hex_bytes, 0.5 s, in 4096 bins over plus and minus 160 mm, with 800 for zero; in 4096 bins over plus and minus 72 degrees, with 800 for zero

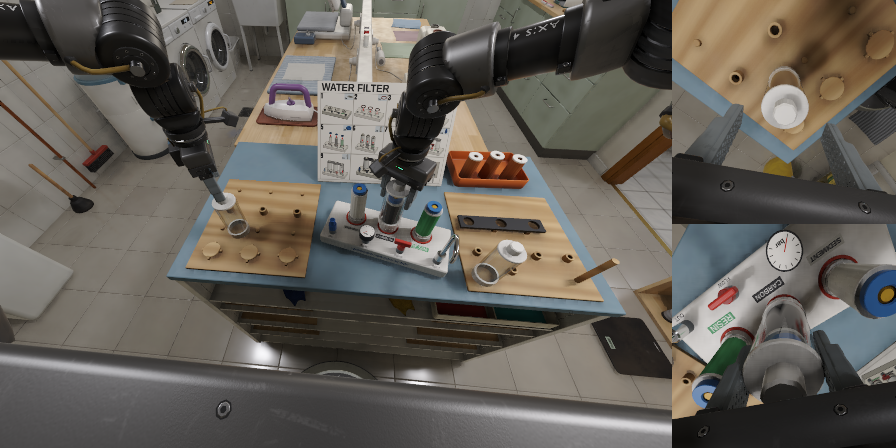R 146 432 400, 1 100 0, -77 1 64, 56. L -279 396 409, 0 100 0, 42 0 -91, 77. Camera 1467, 0 80 60, 100 0 0

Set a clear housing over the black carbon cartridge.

7F47F08258008008009538008008008008008004D8
